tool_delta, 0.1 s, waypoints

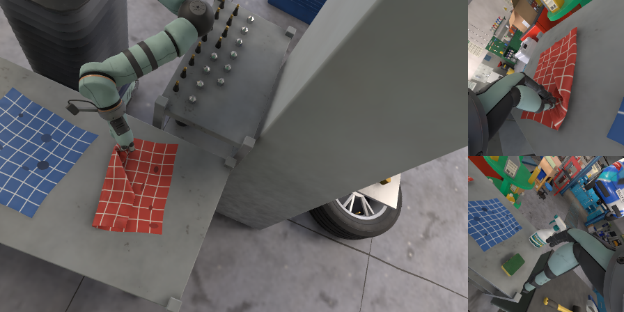R -466 565 565, 0 100 0, -34 0 -94, 81, tips 13 -10 103, 18 89 104, 3 90 105. L -64 855 338, 8 100 0, -62 5 79, 0, tips 13 -35 105, 20 -39 104, 4 -39 106. Camera 1765, 25 90 36, 96 -27 0

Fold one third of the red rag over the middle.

R500500500500500500500 L483515498500500500500t502485495i497507497m500505497
